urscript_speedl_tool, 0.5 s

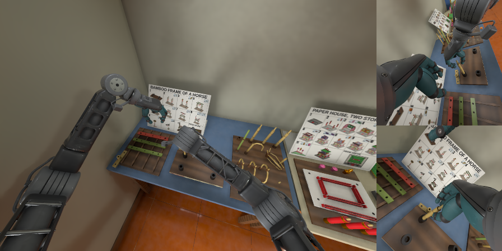R -21 556 353, 0 100 1, 1 -1 100, 26, tips 15 26 124, 24 67 125, 7 67 125, -10 40 66. L -150 435 399, 0 100 -1, -96 0 -26, 36, tips 15 -21 124, 24 -72 125, 6 -72 125, -10 -40 66. Base. Camera 715, 0 76 65, 100 0 0

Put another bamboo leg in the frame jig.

speedl(in_tool([-0.117, 0.030, -0.134, 0.00, 0.00, 0.00]), a=5) # right
rq_move(185) # right
set_thumb([0.000, 0.000, 0.000]) # right
set_index([0.000, 0.000, 0.000]) # right
set_middle([0.000, 0.000, 0.000]) # right
set_ring([0.000, 0.000, 0.000]) # right
speedl(in_tool([0.000, 0.000, 0.000, 0.00, 0.00, 0.00]), a=5) # left
rq_move(160) # left
set_thumb([0.000, 0.000, 0.000]) # left
set_index([0.000, 0.000, 0.000]) # left
set_middle([0.000, 0.000, 0.000]) # left
set_ring([0.000, 0.000, 0.000]) # left
set_base([0.000, 0.000, 0.000])
